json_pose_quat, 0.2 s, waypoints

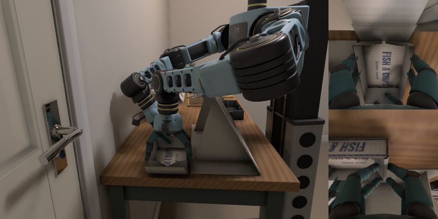R 356 81 48, -57 9 -82, -14 -99 0, 14, tips 19 -15 132, 19 15 132, -19 14 131, -19 -14 131. L 373 207 37, 1 0 -100, 99 -14 1, 108, tips 19 63 130, 19 -61 131, -19 -61 131, -19 63 130. Base. Camera 390 858 359, -1 -96 -27, -100 2 -4
{"right": {"position": [0.356, 0.081, 0.048], "rotation": [0.023, -0.951, 0.067, 0.301], "gripper": 0.014, "thumb": [0.019, -0.015, 0.132], "index": [0.019, 0.015, 0.132], "middle": [-0.019, 0.014, 0.131], "ring": [-0.019, -0.014, 0.131]}, "left": {"position": [0.373, 0.207, 0.037], "rotation": [0.002, 0.756, 0.655, 0.002], "gripper": 0.108, "thumb": [0.019, 0.063, 0.130], "index": [0.019, -0.061, 0.131], "middle": [-0.019, -0.061, 0.131], "ring": [-0.019, 0.063, 0.130]}, "base": [0.000, 0.000, 0.000]}

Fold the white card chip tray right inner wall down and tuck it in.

{"right": {"position": [0.357, 0.079, 0.047], "rotation": [0.019, -0.949, 0.060, 0.311], "gripper": 0.010, "thumb": [0.019, -0.014, 0.132], "index": [0.019, 0.012, 0.131], "middle": [-0.019, 0.009, 0.131], "ring": [-0.019, -0.009, 0.131]}, "left": {"rotation": [0.000, 0.756, 0.655, 0.001], "gripper": 0.093, "thumb": [0.019, 0.045, 0.134], "index": [0.019, -0.031, 0.134], "middle": [-0.019, -0.031, 0.134], "ring": [-0.019, 0.034, 0.135]}}
